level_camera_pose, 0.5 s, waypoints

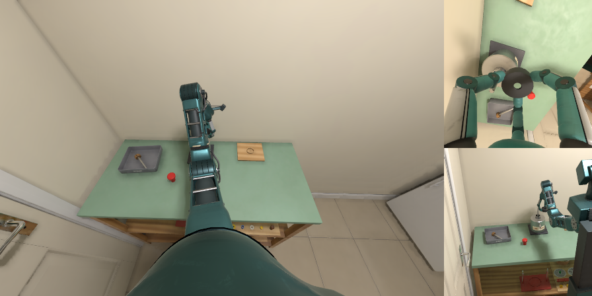R -82 483 523, 0 100 -1, -24 -1 -97, 50, tips 0 -34 151, 28 16 151, -29 17 152. Base. Camera 714, 0 75 66, 100 0 0
R479621381500600499476499403050t500500500i500500500m500500500 B500500500

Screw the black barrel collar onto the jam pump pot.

R468622393500600500487500401035t500522492i474485487m527483486
